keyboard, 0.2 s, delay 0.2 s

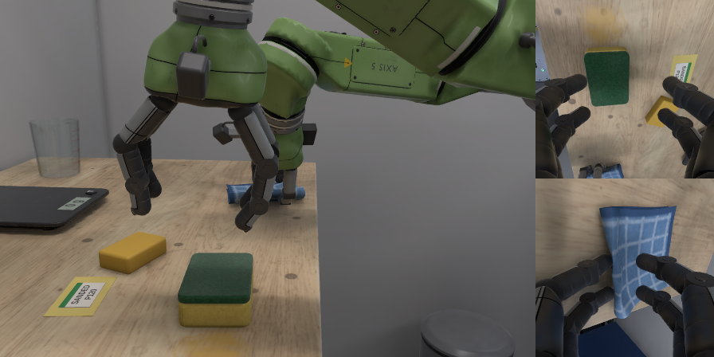R 4 209 731, -9 80 60, -12 -61 79, 22, tips 18 -19 147, 18 19 147, -18 19 147, -18 -19 147. L -62 126 400, -13 98 13, -99 -14 3, 71, tips 18 43 147, 18 -44 147, -18 -44 147, -18 44 147. Camera 240, 0 26 97, 100 0 0

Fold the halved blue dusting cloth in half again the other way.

R> d2 r14 s8 z10 thumb 0 -2 0 index 0 2 0 middle 0 2 0 ring 0 -2 0
